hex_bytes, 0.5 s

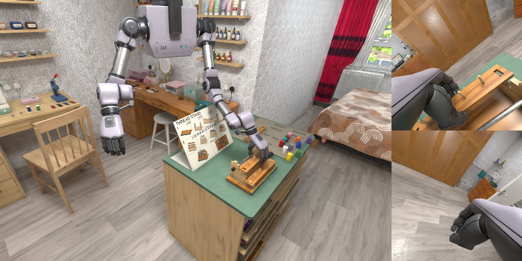R -278 452 633, 0 100 0, 33 0 -94, 3, tips 15 37 125, 21 56 125, 5 55 125, -12 57 122, -30 57 109. L 330 654 858, 0 100 -1, -71 1 70, 37, tips 15 -21 124, 23 -73 126, 5 -73 125, -13 -73 121, -33 -68 109. Base. Camera 1510, 1 49 87, 100 -2 0

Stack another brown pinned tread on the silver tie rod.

800800800800800800F5580080080080080080080080080080080080080080080080F8268A67EE7EC801C49800800800800800800800800800800800800800800800800800800
